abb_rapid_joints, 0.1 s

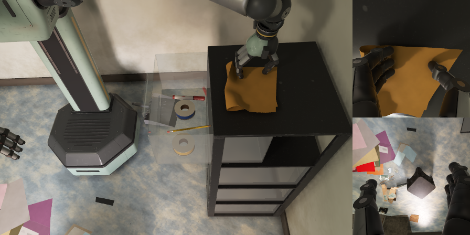R joints 121 -8 -116 71 -71 39 78, 554 78 938, 0 0 -100, 0 100 0, 126, tips 0 -75 145, 23 74 147, 0 74 147, -23 74 147. L joints -35 114 -25 38 -68 63 -39, 258 837 901, -1 -8 -100, 1 100 -8, 62, tips 0 41 145, 23 -39 146, 0 -39 146, -23 -39 146. Torso joints 609. Camera 897 646 1560, -57 -7 -82, -2 100 -8
T_ROB_R: MoveAbsJ [120.6,-8.3,-116.3,70.5,-71.1,38.5,78.2], vmax, fine, tool0;
T_ROB_R: g_MoveTo 126.1;
T_ROB_R: Set_thumb [0.0,-75.3,145.1];
T_ROB_R: Set_index [23.0,73.6,146.7];
T_ROB_R: Set_middle [0.0,73.6,146.7];
T_ROB_R: Set_ring [-23.0,73.6,146.7];
T_ROB_L: MoveAbsJ [-34.6,114.3,-24.9,37.8,-68.0,63.2,-39.3], vmax, fine, tool0;
T_ROB_L: g_MoveTo 62.1;
T_ROB_L: Set_thumb [0.0,40.8,144.8];
T_ROB_L: Set_index [23.0,-38.8,146.4];
T_ROB_L: Set_middle [0.0,-39.0,146.5];
T_ROB_L: Set_ring [-23.0,-39.0,146.4];
Set_torso [609.0];

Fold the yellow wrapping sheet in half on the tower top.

T_ROB_L: MoveAbsJ [-32.1,114.0,-24.4,39.4,-69.9,60.5,-40.0], vmax, fine, tool0;
T_ROB_L: g_MoveTo 69.0;
T_ROB_L: Set_thumb [0.0,46.8,144.8];
T_ROB_L: Set_index [23.0,-42.8,146.4];
T_ROB_L: Set_middle [0.0,-43.0,146.5];
T_ROB_L: Set_ring [-23.0,-43.0,146.4];
